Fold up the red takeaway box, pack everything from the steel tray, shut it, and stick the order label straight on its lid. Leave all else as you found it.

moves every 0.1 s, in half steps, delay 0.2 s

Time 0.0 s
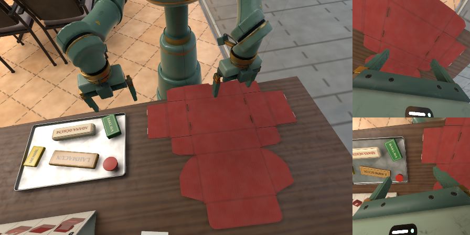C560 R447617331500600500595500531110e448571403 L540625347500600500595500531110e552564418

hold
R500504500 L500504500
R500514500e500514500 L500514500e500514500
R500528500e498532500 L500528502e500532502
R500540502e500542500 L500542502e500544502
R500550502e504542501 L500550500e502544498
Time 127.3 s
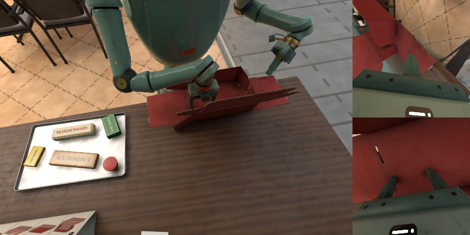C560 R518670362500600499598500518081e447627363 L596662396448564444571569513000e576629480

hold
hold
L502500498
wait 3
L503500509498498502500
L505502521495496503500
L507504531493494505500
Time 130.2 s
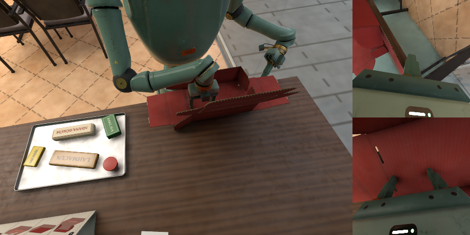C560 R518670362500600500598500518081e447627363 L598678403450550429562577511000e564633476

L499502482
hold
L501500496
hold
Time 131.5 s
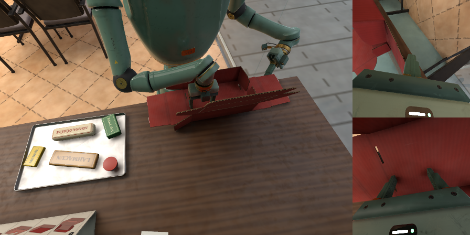C560 R518670362500600499598500518081e447627363 L598673400449551431562578511000e567632477

L506474489507510505500
L506474489507510505500
R498516502 L504474488507512505500
L502476488508512503500
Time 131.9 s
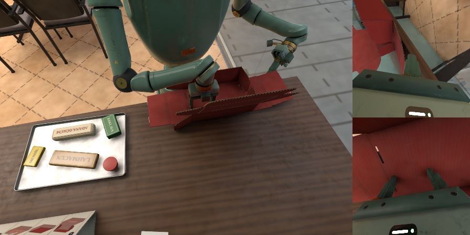C560 R519670362500600499599500517081e447627363 L599667398442552437560579511000e575630478

L500476488510512501500e537490493
L498476488510512501500
L496476487510512501500
L494476487510512501500
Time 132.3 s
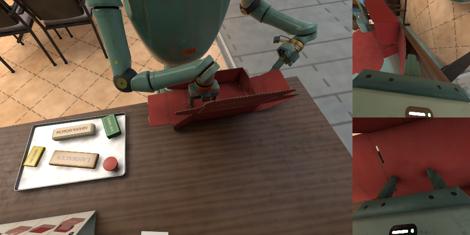C560 R519670362500600499599500517081e447627363 L599662396437555445560580511000e582628478

L490474486508512501500
L488474484508512501500
L488480484508512501500
L488484486508510501500
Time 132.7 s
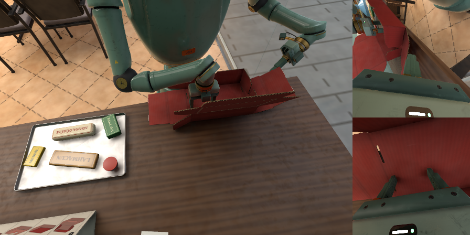C560 R519670362500600499599500517081e447627363 L597656394431558456560579511000e593623476

L489488490506508501500
L491492493504506501500
L493498495
L494500497
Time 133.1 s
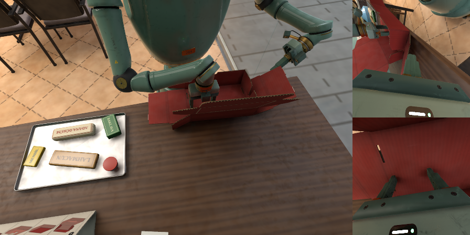C560 R519670362500600499599500517081e447627363 L596653392429560463561579511000e598621474

hold
hold
L493498495502502500500
L489494492505504497500
L484488487507506495500
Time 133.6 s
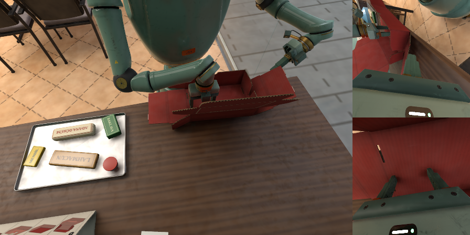C560 R519670362500600499599500517081e447627363 L596653392429560464561579511000e599621474

L482486485509508495500
L482484485509510493500e523492481
L482484485509510493500
L482484485509508493500
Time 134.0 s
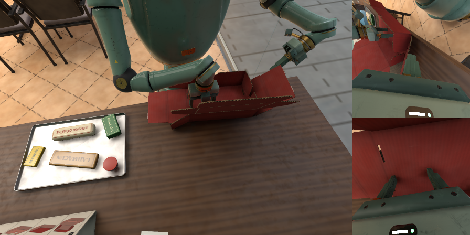C560 R519670362500600499599500517081e447627363 L593650389430565471565575511000e603618472

L482484485509508493500
L484484484509508493500
L486482486509508493500
L489484490507506493500
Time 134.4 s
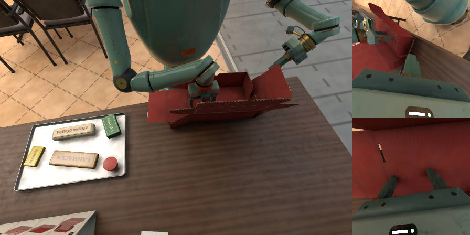C560 R519670362500600499599500517081e447627363 L589646386433571480570570512000e609615467

L493488493505504495500
L497492495
hold
hold
